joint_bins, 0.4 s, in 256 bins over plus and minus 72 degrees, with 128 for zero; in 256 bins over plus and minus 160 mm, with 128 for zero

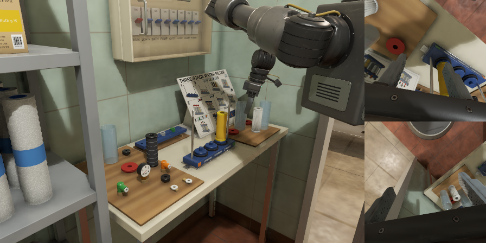R joints 139 24 -85 138 -66 47 -142, 291 -126 423, 0 0 -100, 0 100 0, 110. L joints 107 8 -117 112 -71 1 -118, 473 123 160, 12 15 -98, -78 62 0, 64. Torso joints 756. Base. Camera -445 726 481, 89 -30 -34, -31 -95 1

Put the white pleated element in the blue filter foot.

128 128 128 128 128 128 128 255 123 115 130 85 132 147 129 149 127 128 128 128
